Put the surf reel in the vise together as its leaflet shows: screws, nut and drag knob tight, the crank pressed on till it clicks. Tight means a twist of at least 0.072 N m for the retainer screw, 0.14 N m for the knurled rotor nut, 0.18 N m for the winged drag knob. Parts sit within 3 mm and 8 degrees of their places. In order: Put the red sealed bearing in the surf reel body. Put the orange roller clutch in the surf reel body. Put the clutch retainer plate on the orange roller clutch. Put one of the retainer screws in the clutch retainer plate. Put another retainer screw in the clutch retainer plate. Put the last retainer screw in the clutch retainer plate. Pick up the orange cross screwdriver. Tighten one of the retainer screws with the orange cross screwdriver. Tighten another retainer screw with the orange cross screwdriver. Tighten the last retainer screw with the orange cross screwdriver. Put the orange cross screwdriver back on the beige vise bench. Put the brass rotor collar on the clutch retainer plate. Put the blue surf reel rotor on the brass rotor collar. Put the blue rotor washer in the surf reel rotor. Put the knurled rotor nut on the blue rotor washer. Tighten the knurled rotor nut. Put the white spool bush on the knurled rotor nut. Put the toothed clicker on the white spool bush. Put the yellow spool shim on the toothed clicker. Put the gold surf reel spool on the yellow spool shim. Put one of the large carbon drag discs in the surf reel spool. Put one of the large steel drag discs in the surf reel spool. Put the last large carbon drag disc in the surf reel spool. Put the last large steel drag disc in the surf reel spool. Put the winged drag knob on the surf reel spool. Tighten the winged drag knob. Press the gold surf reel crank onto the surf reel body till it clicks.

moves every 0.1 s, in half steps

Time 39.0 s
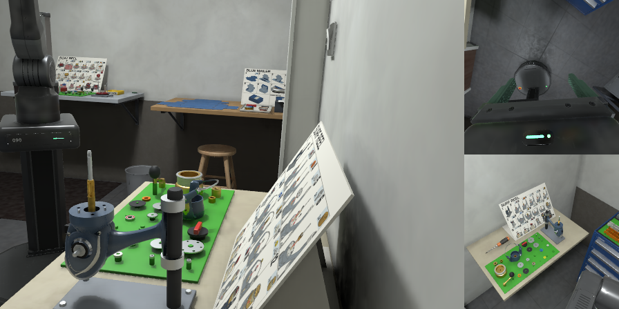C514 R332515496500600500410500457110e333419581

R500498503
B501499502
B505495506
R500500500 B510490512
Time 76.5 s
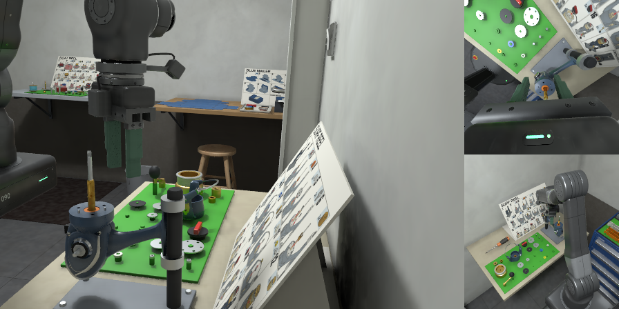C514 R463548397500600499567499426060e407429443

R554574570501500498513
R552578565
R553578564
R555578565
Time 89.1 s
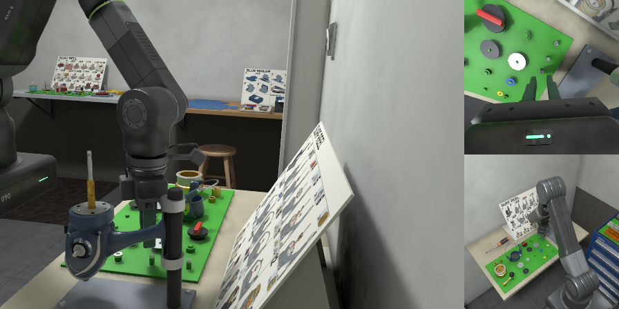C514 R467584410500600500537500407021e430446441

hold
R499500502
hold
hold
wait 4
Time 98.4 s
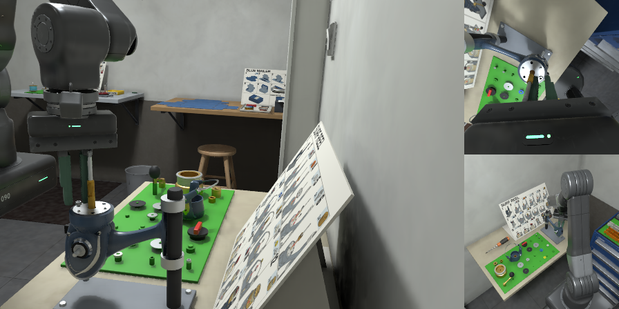C514 R446556386499600500410500456013e405431436

R500482503498498499500
R500458503
R499430502
R497408503
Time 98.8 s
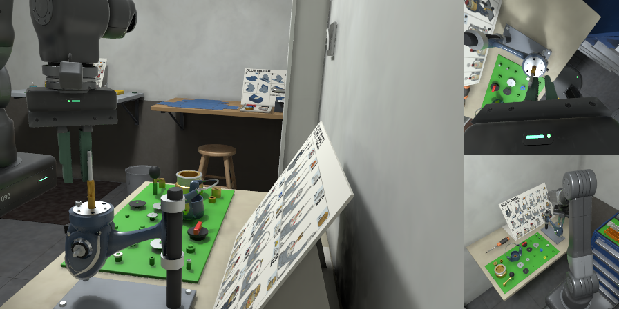C514 R446545386500600500411500455013e401428439

R498396506
R504394511500498500508
R528424526502482501500
R555464544502462501500
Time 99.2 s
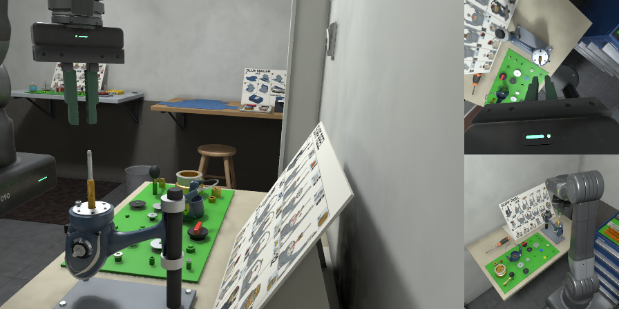C514 R450526390500600500415500447016e393422447

R569518551500452500500
R569562551500450500500
R566584546500452500500
R563588540500454500500
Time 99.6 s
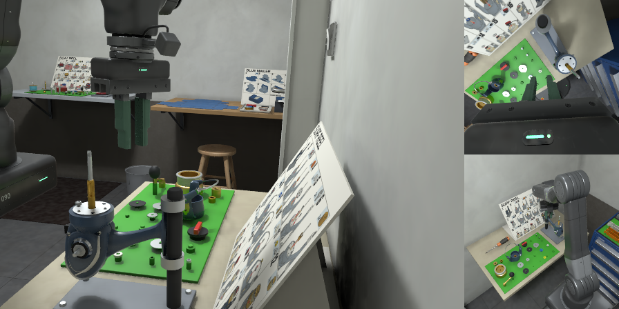C514 R466540401499600500440499420021e404427447

R557590538500456500500
R550592537500458497500
R540594534500466497500
R529598527501476498500
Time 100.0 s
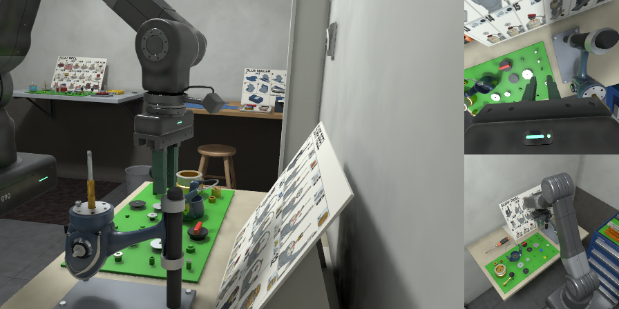C514 R476560408500600500465499406021e419436446

R518596516500486500500
R510590506
R504574501
R500556497
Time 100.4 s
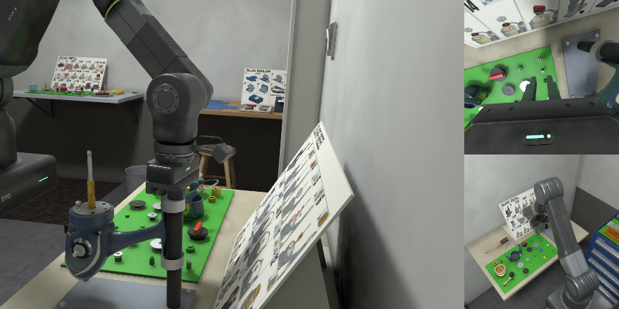C514 R478579409499600500469499405021e432446443

R498536496
R498522499
R500510500
R499504502
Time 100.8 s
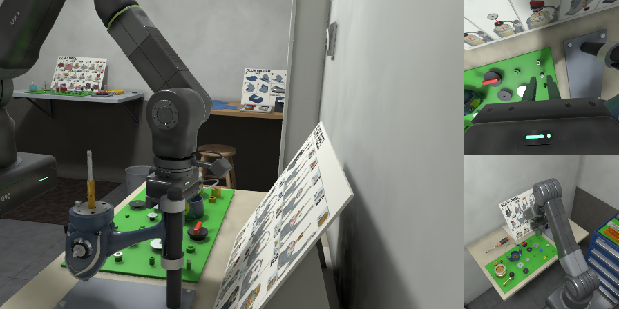C514 R479583409500600500469499405021e435450442

hold
hold
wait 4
R500508500
R501520498
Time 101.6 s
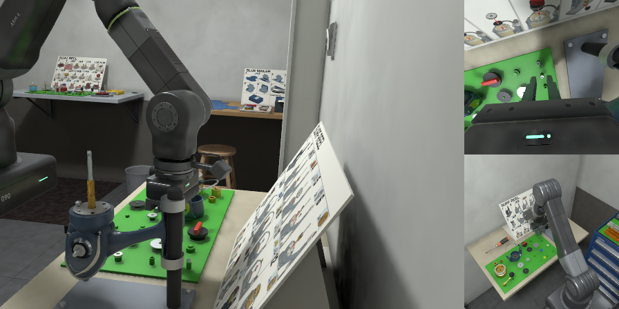C514 R479585409500600499469499405021e435450442

R501524498
R500522500
R499518502
R497514500
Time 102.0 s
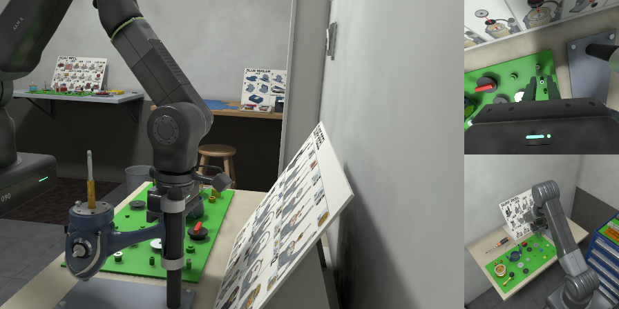C514 R479590408500600500469499405021e438454441

R497508500
R497502500
R499500502
R499500502500500497486
